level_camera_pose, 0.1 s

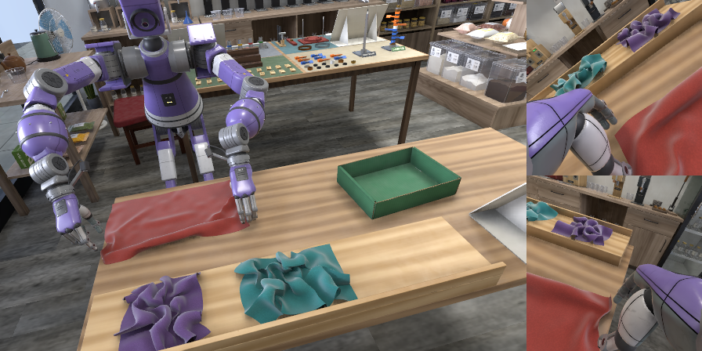R -507 610 631, 33 94 6, 22 -1 -98, 35, tips 15 13 124, 15 81 125, 6 44 74, -10 40 66. L -108 624 724, 1 100 -3, -22 3 98, 62, tips 15 -8 124, 21 -85 126, 4 -85 125, -13 -85 122. Base. Camera 658, -4 57 82, 100 7 0
R373652408533594506522499402035t500500500i500500500m500500500r500500500 L473656431501600497478503598062t500500500i500500500m500500500r500500500 B500500500

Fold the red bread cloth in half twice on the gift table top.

R373652408533594506522499402037t500497500i500502500r500499500 L473656431501600497478503598061i500499499
